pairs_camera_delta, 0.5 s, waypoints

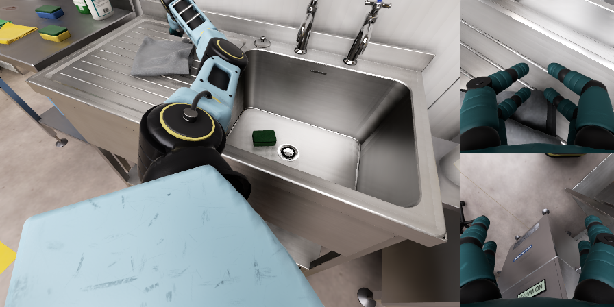R 427 301 109, 0 60 80, -34 -75 56, 112, tips 19 -66 131, 19 66 131, -19 66 131, -19 -66 131. L -177 -479 790, -9 -21 97, 99 -11 7, 21, tips 19 20 130, 19 -18 129, -19 -16 130, -19 17 130. Camera 1301, 0 -59 -80

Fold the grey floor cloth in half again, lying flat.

R: position x=+0 y=+0 z=+0 rotation rx=+0.0 ry=+0.0 rz=+0.0 thumb thumb_x=+0 thumb_y=+0 thumb_z=+0 index index_x=+0 index_y=+0 index_z=+0 middle middle_x=+0 middle_y=+0 middle_z=+0 ring ring_x=+0 ring_y=+0 ring_z=+0 | L: position x=-1 y=+10 z=+17 grip=+6 thumb thumb_x=+0 thumb_y=+2 thumb_z=+2 index index_x=+0 index_y=-4 index_z=+2 middle middle_x=+0 middle_y=-5 middle_z=+1 ring ring_x=+0 ring_y=+4 ring_z=+2
